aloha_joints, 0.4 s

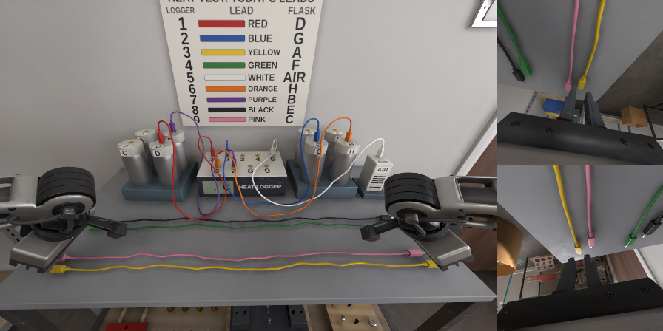R joints 107 67 -121 126 -115 108 -32, 344 -398 842, 0 -64 -76, 100 0 0, 17. L joints 99 65 -109 122 -113 107 -37, 368 377 842, 2 57 -82, -100 4 0, 17. Torso joints 300. Base. Head -3 31. Camera 129 -4 1196, 85 -4 -52, -4 -100 0
[1.721, 1.134, -1.894, 2.133, -1.972, 1.875, -0.637, 0.15, 1.866, 1.162, -2.110, 2.201, -2.003, 1.886, -0.561, 0.15, 0.300, 0.000, 0.000, 0.000, -0.044, 0.550]

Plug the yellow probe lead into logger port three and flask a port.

[1.667, 1.120, -1.920, 2.123, -2.022, 1.837, -0.604, 0.15, 1.811, 1.141, -2.125, 2.172, -2.025, 1.846, -0.525, 0.15, 0.300, 0.000, 0.000, 0.000, -0.042, 0.551]
